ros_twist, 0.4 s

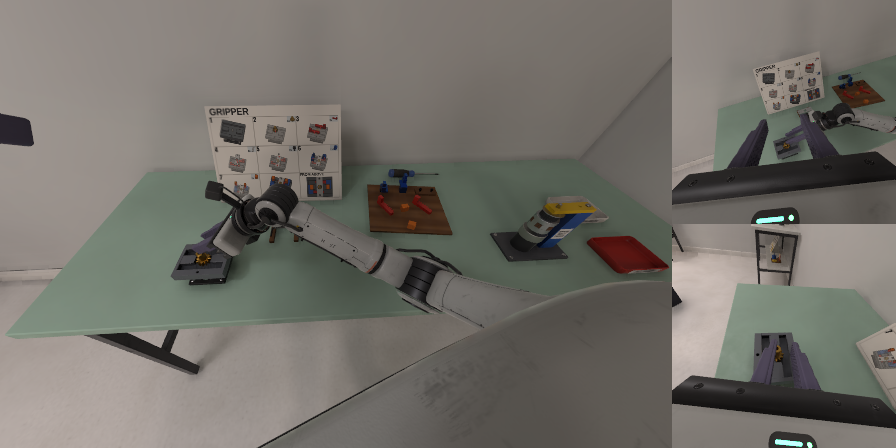R 564 130 110, 43 69 -58, 85 -53 0, 26. L 455 191 439, 69 -43 -59, -53 -85 0, 60. Base. Head -23 48. Camera 143 -30 530, 62 -26 -74, -39 -92 0

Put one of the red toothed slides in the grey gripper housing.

right_twist: {linear: {x: 0.023, y: -0.238, z: -0.004}, angular: {x: 0.00, y: -0.01, z: -0.41}}
right_gripper: {position: 0.030}
left_twist: {linear: {x: 0.000, y: 0.000, z: 0.000}, angular: {x: 0.00, y: 0.00, z: 0.00}}
left_gripper: {position: 0.060}
cmd_vel: {linear: {x: 0.000, y: 0.000}, angular: {z: 0.000}}
head: {pan: 0.00, tilt: 0.00}
